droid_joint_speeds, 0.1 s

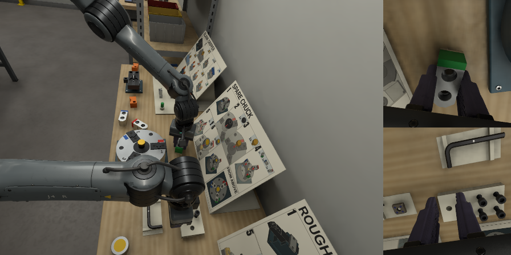R joints 6 0 -1 83 -2 -89 0, 469 -238 112, 0 0 -100, -5 100 0, 27. L joints 41 -3 -46 24 -37 -52 141, 523 87 26, 3 7 -100, -95 32 0, 31. Torso joints 698. Base. Camera 404 -433 663, 20 68 -70, 98 -13 15

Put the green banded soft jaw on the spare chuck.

[0.00, 0.00, 0.00, 0.00, 0.00, 0.00, 0.00, 0.72, -0.09, 0.18, 0.02, 0.47, -0.29, -0.22, 0.29, 1.00, 0.000, 0.000, 0.000, 0.00]
